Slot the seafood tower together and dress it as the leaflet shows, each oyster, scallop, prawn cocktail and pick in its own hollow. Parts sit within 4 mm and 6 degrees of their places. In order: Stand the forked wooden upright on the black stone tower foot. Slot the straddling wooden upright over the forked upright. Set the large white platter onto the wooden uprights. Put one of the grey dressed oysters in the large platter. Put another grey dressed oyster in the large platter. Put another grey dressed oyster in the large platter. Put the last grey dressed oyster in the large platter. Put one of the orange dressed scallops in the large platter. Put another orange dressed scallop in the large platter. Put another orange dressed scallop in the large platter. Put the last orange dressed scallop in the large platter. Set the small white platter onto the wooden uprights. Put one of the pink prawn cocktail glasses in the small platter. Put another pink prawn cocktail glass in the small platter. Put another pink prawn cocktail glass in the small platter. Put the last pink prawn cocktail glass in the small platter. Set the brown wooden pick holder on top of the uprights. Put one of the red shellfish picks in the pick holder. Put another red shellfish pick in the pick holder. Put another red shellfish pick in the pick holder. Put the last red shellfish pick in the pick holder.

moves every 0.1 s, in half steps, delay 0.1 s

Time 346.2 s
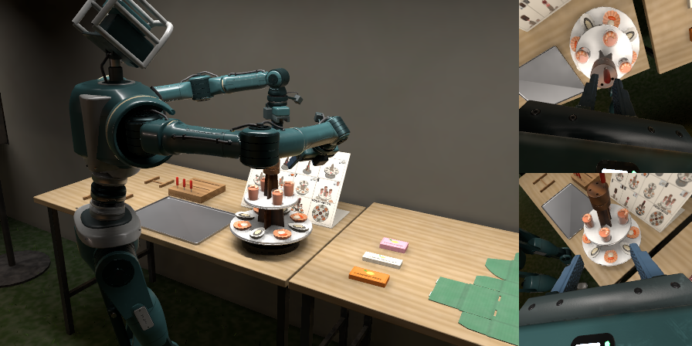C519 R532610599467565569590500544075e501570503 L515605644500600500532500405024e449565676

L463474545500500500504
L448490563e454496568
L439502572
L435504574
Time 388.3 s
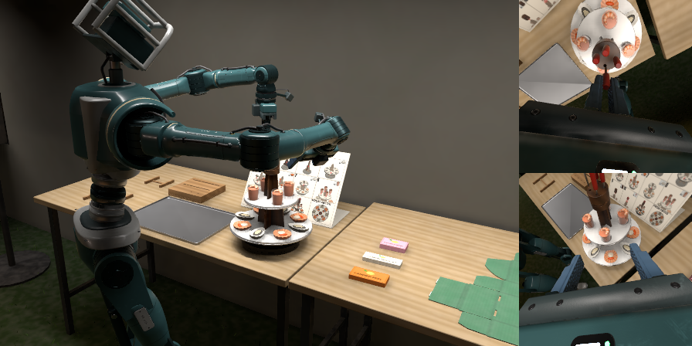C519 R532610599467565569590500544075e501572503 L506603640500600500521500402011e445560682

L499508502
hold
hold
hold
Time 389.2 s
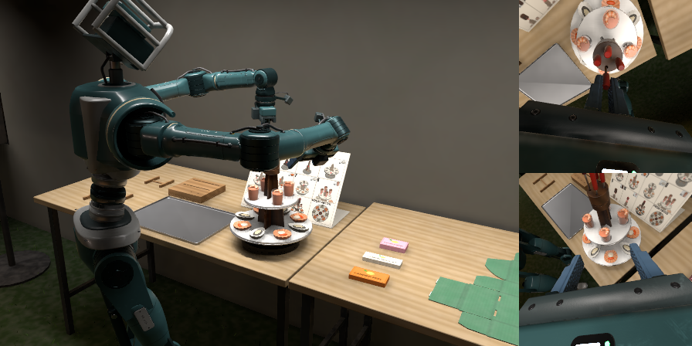C519 R532610599467565569590500544075e501572503 L505606640500600500521500402011e444562683

L497514500
L499514502
L499514502
L500514500
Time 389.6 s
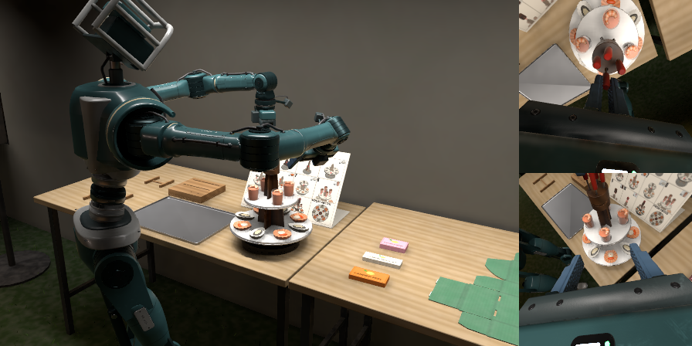C519 R532610599467565569590500544075e501572503 L505609640500600500521500402011e444564684

L500512500
L500510500
L500508500
hold
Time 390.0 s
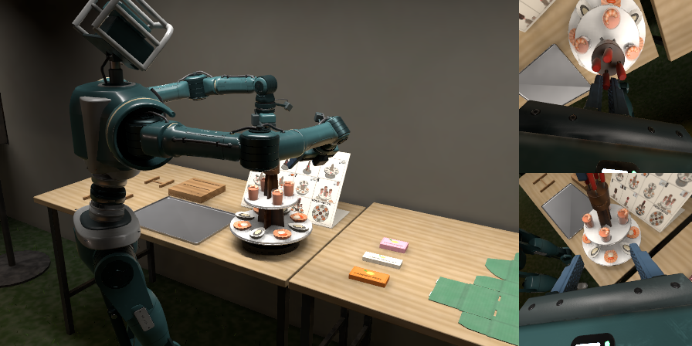C519 R532610599467565569590500544075e501572503 L505612640500600500521500402011e444565684

hold
hold
L500500500500500500510
hold
hold
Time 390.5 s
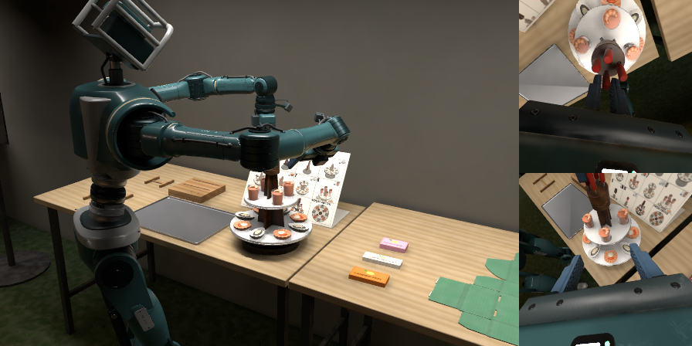C519 R532610599467565569590500544075e501572503 L505612640500600500521500402019e444565684

hold
hold
hold
L499494502
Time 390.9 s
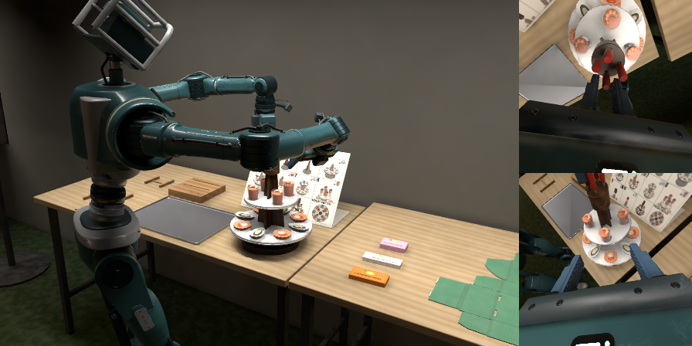C519 R532610599467565569590500544075e501572503 L505612640500600500521500402021e444565684

L499488502
L498480499
L498476499
L500472500
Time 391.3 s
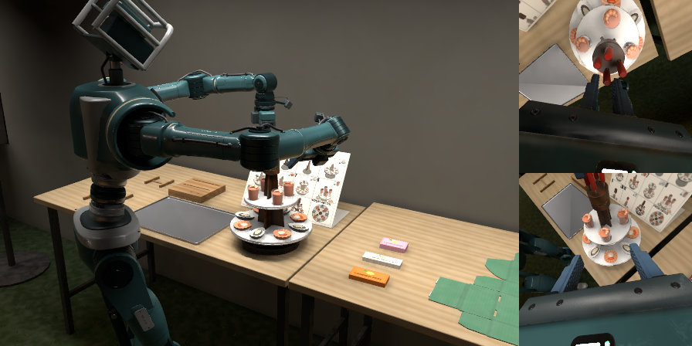C519 R532610599467565569590500544075e501572503 L505609640500600500521500402021e444564684

L500468500
L496464499e498476499
L489466502500502500513
L471476509500508500500
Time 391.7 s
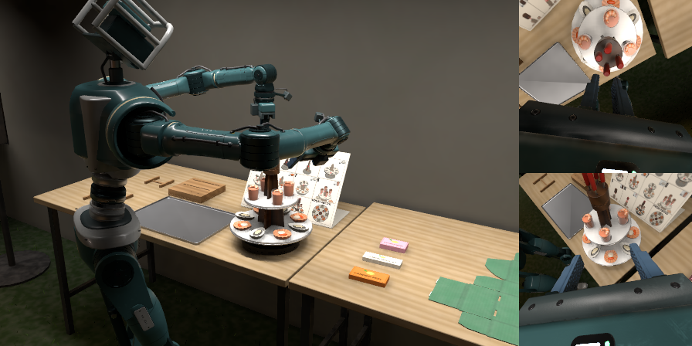C519 R532609599467565569590500544075e501571503 L504601640500600500521500402021e444560683

L453490518500516500522
L443498526500520500500
L437502526499520502517
L432502530499522502500
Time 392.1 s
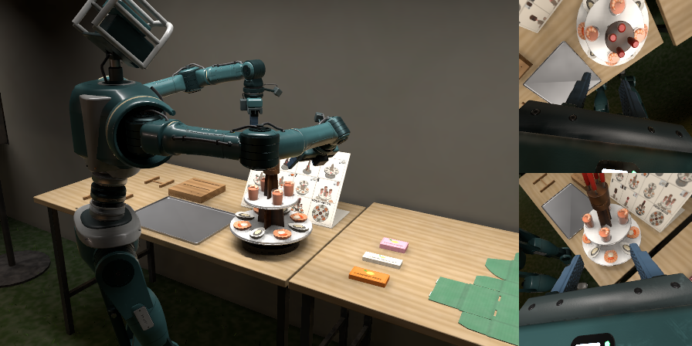C519 R532610599467565569590500544075e501571503 L494600645501600500509500400051e438559691

L428504532500522500517
L428506532502522501500e443504546
L430508529500520503515
L435506525499520502500
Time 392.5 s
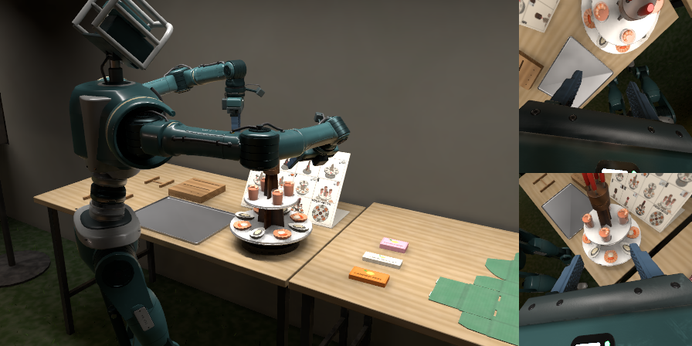C519 R532610599467565569590500544075e501571503 L479601652501600500492500400076e427561701

L445504522500518500507
L457504519502514501500
L471504514500510503500
L485502507
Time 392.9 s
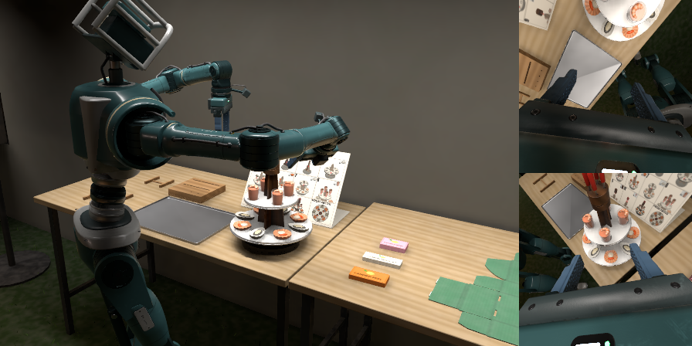C519 R532609599467565569590500544075e501572503 L468602656501600500480501402088e417563708

hold
hold
hold
hold
